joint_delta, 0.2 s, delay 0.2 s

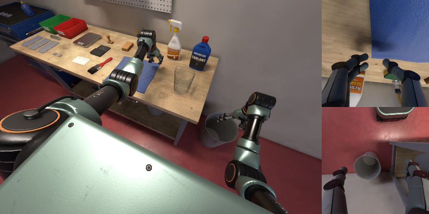R joints 25 0 85 0 -110 -90, 544 -238 860, 0 0 -100, 0 100 0, 126, tips 0 -75 146, 12 74 147, -12 74 147. L joints 57 13 43 9 -76 -92, 763 372 963, 42 4 -91, -13 99 -2, 32, tips 0 25 146, 12 -24 147, -12 -24 147. Torso joints 742. Camera 117 29 1489, 48 23 -85, 43 -90 0

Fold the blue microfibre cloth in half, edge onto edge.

L498510444549552469500t500500501i500500500m500500500
